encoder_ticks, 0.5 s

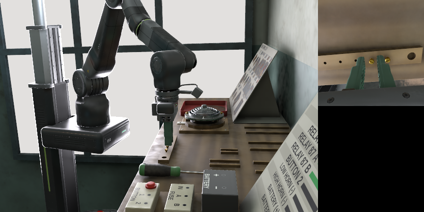R joints 28 46 72 0 62 -41, 532 -326 38, 0 0 -100, 23 -97 0, 19. Torso joints 424. Base. Camera 893 -1253 378, -38 90 -23, 92 38 -4
2368,2573,2870,2048,2750,1580,19,424,0,0,2048

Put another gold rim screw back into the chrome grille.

2367,2580,2881,2047,2728,1580,0,424,0,0,2048
